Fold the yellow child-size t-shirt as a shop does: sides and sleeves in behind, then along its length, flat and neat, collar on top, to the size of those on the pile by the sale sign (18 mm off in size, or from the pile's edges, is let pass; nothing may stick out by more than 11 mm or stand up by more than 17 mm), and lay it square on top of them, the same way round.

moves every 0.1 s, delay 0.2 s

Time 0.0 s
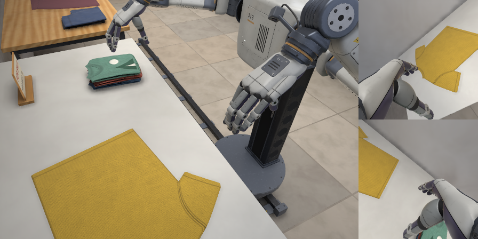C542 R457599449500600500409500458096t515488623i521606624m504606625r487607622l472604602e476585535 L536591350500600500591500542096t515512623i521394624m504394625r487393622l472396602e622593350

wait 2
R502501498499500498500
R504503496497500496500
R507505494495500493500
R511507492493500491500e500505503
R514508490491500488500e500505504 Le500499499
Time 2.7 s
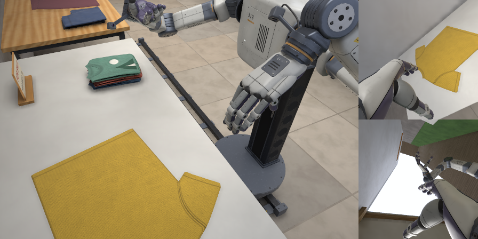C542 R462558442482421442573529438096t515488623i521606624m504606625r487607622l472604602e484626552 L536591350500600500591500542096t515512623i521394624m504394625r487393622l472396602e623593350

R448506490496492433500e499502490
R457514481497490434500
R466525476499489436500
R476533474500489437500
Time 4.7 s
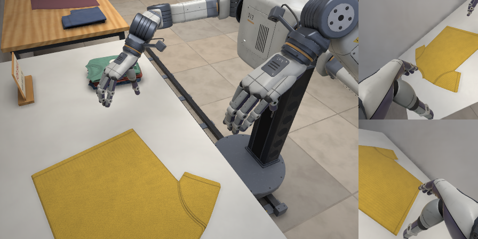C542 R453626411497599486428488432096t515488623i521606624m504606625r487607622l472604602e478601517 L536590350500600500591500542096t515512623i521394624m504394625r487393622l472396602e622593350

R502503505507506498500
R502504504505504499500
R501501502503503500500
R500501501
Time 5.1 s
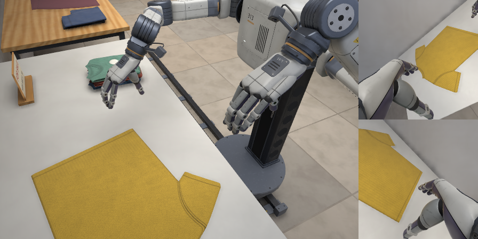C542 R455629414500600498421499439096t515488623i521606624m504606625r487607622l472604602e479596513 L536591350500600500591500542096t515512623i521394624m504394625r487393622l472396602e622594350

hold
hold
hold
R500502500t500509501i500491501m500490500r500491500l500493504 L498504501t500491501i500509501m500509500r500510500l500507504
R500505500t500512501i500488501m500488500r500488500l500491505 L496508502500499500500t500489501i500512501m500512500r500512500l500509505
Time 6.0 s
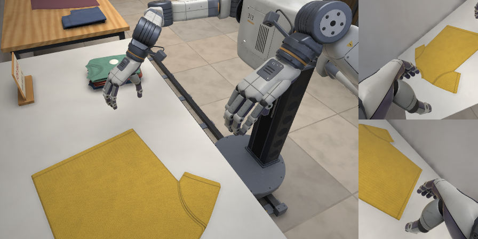C542 R454631414500600500420500441073t515503624i521590626m504592625r488592622l473593608e479597512 L534595351500600500590500544074t515498625i521410626m504408625r488408622l472407608e622594350

R499511499t500512500i500489500m500488500r500488500l500487500 L491523505500497500500t500488500i500511500m500512500r500512500l500512500
R499513499t500511500i500488500m500488500r500488500l500491499 L491524505500497500500t500489500i500512500m500512500r500512500l500509499
R499514499t500509500i500495500m500493500r500493500 L491527505500497500500t500491500i500507500m500510500r500507500
R499514499t500502500i500494500m500495500r500495500l500496500 L491529504500497500500t500498500i500506500m500505500r500505500l500505500
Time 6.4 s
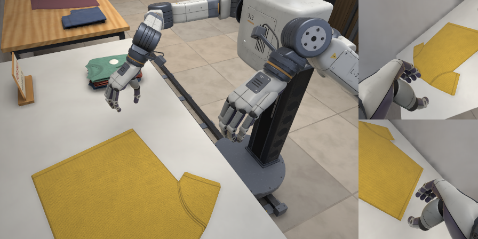C542 R454636414500600500420500441044t515517624i521576626m504576625r488576622l473577609e480599512 L530604353500600500588500547044t515483624i521424626m504424625r488424622l473422609e623596350

R499514499t500503500m500497500r500497500l500496500e500503501 L491531504500497500500t500497500m500503500r500503500
R498515499t500502499i500497499m500499499 L492531504500497501500
R498514499t501514497i500492498m500496499 L493533504500497501500t501488498i500507499m500504499
R499516499t500504500i500497500m500499500 L494534504500496500500t500496499i500503499m500501499
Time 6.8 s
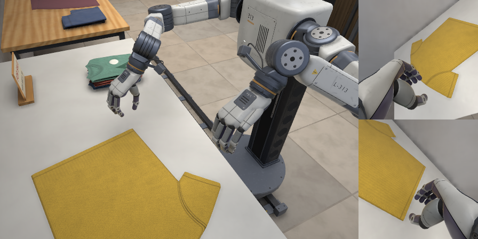C542 R454641414500600500420500440034t515521624i521571626m504571625r488571622l472573609e480601512 L527615355500600500586500551035t515479625i521429626m504429625r488429622l473427609e623598350

R499515499t501510498i500494499m500497500 L495534503500496500500t500501500i500499500m500499500e501503501
R499516499t499494502i500504501m500501501 L495535502500497500500
R499515499 L497534501500497500500
R499514499t499493501 L498534502500497500500t500501500
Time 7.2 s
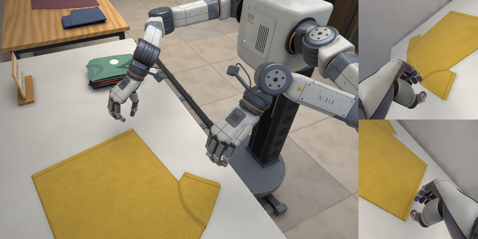C542 R453649413500600500420500440021t516531623i521565625m504569625r488571622l472573609e480604511 L524632356500600500583500556030t515476624i521431625m504430625r488429622l473427609e624601351

R499513499 L498532501500497500500
R499513499 L499531501500498500500
R499512499 L500529500
R499511500 L500528500
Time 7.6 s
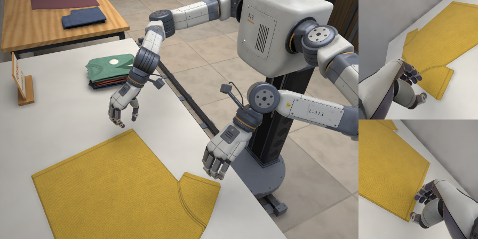C542 R453654413500600500420500440031t515524624i521570625m504570626r488571622l472573609e481607511 L523644356500600500581500559032t515476624i521430626m504430625r488429622l473427609e624603351

R499510500 L500525500
R499509500 L500522500
R499507499 L500518500
R500505499 L500515500
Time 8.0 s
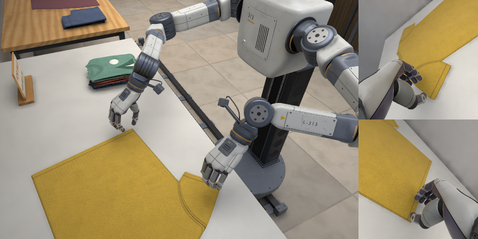C542 R452659413500600500420500440031t515524624i521570625m504570626r488571622l472573609e481610511 L523656357500600500581500559032t515477624i521430626m504430625r488429622l473427609e625606351

L500508500
R500501500 L500503500
L500500500
hold
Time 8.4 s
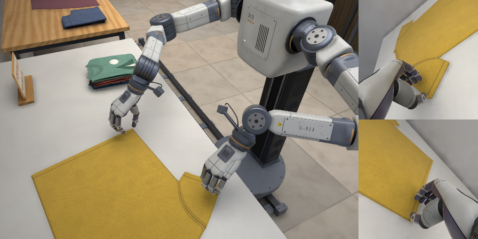C542 R452660412500600500420500440031t515524624i521570625m504570626r488571622l472573609e482611510 L523660357500600500581500559032t515477624i521430626m504430625r488429622l473427609e625607352

hold
R500501500 L500500500
R501502501 L501501501499500501500
R501504501499500501500 L501504502
R502505501 L501506503499500501500
R502507501499500501500 L501507503499500502500
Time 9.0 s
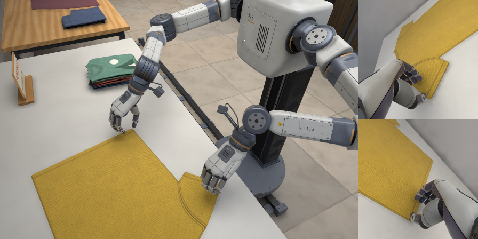C542 R452661413500600500420500441031t515524624i521570625m504570626r488571622l472573609e482611510 L524661357499600500581501559032t515477624i521430626m504430625r488429622l473427609e625607352

R502508501498500502500 L501509503499500502500
R501510501498500502500 L501510502499500502500
R501511501499500502500 L500511502499500502500
R501511501 L500511501499500501500
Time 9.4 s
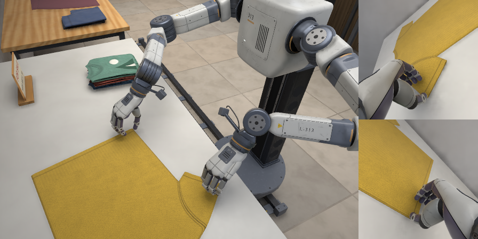C542 R453664413497600497420496441031t515524624i521570625m504570626r488571622l472573609e482614512 L524664358497600498581504559032t515477624i521430626m504430625r488429622l473427609e626608352

R500510500 L500510500
R499508500 L500507500
R500506500 L500505500
L500504500
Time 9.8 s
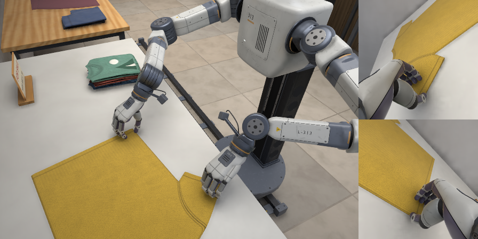C542 R453668413496600497420495441031t515524624i521570625m504570626r488571622l472573609e482616512 L524668358496600497581505559032t515476624i521430626m504430625r488429622l473427609e626609352

Lt500500501
hold
Rt501499501
Rt501504501i500495500m500494500r500495500l500495500 Lt500496500i500506500m500505500r500505500l500505500
R500503500 L500503499t500495500
R500502500t500505500i500494500m500494500r500495500l500495500 Li500506500m500505500r500505500l500505500
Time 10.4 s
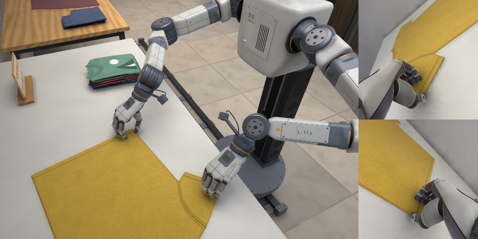C542 R453668413496600497420495441029t515525624i521569626m504569626r488570622l472572609e482616512 L524668358496600497581505559030t515475625i521431626m504430625r488430622l472428609e626609352

Rt500506500i500494500m500494500r500495500l500495500 L499502499t500495500i500506500m500505500r500505500l500505500
Rt500506500i500494500m500494500r500495500l500495500 Lt500495500i500506500m500505500r500505500l500505500
Rt500505500i500494500m500494500r500495500l500495500 Lt500495500i500506500m500505500r500505500l500505500
Rt500506500i500494500m500494500r500495500l500495500 Lt500494500i500507500m500505500r500505500l500505500
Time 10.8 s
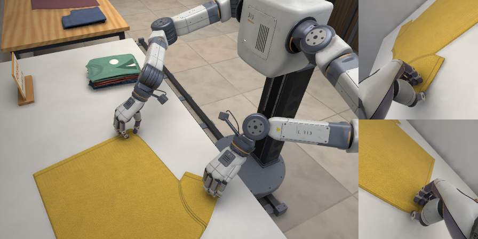C542 R453668413496600497420495441018t515529625i521562626m504562626r488564622l472565609e482616513 L524668358496600497581505559020t515472625i521438626m504436625r488437622l472434609e626609352

Rt500506499i500494499m500494499r500495500l500495500 Lt500494500i500507500m500505500r500505500l500505500
Rt500507499i500493499m500494499r500495500l501495500 Lt500494500i500507500m500505500r500505500l500505500
Rt500506500i500494500m500494500r500494500l501495500 Lt500494500i500508499m500505500r500505500l500505500
Rt500505500m500495500r500494500l500495500 Lt500494500i500507498m500505500r500506500l500505500
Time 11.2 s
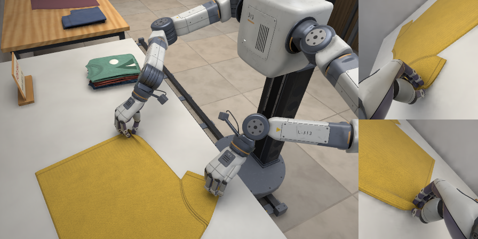C542 R453668413496600497420495441003t515536624i521554625m504554625r488557622l472558609e482616513 L524668358496600497581505559005t515465625i521446626m504443626r488444622l472441609e626609352

Rt500506500i500494499m500494500r500494500l500495500 Lt500493499m500506499r500506500l500505500
Rt500509499r500494500l500495500 Lt500495499i500503499m500506499r500506500l500506500
Rt501512496i499493497m500497498l500495500 Lt500496499m500506500
Rt503529488i498484493m501492495 Lt501488496i499506498m500502499l501503500
